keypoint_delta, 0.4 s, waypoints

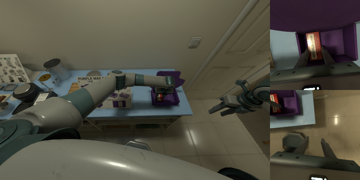R 498 527 209, 1 100 7, 98 0 -22, 56. L 223 708 432, 0 98 17, 100 0 -1, 53. Base. Head 12 54. Camera 765, 0 81 59, 100 0 0

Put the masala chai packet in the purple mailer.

R500500500500500500500500500 L500537499489499502513500502 B500500500 E499500
